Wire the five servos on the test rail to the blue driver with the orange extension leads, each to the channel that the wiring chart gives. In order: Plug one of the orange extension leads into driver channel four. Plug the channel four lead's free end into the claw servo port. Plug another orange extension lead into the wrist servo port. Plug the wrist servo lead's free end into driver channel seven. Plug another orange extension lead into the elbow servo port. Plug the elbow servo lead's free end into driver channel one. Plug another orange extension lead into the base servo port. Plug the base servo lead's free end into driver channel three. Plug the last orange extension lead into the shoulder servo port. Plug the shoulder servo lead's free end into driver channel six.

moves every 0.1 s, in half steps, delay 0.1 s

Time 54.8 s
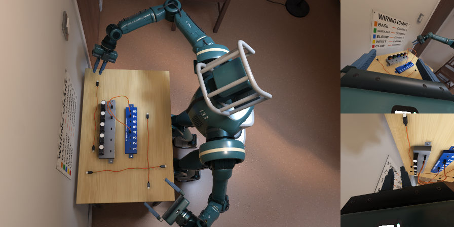C568 R454833426464570439592538490020e543789490 L528801282426512567566489575110e606851276

R493604507483522459500
R499604503486520461500e471538466
R500580500492514474500
R500548500497506488500
R501522502
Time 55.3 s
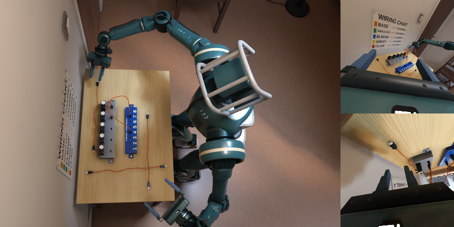C568 R450857428478571433595502470038e534799481 L528801282426512567566490575110e606851276

R500508500
hold
hold
R500500500500502500500
hold
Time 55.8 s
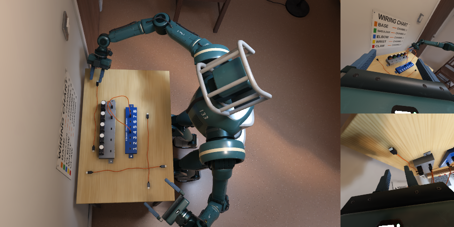C568 R451860428478571433595500469038e533801480 L528801282426512567566490574110e606851276

hold
R501522502506504498494
R502544503509508496500
R504552502509508496500
R504546502508508497500
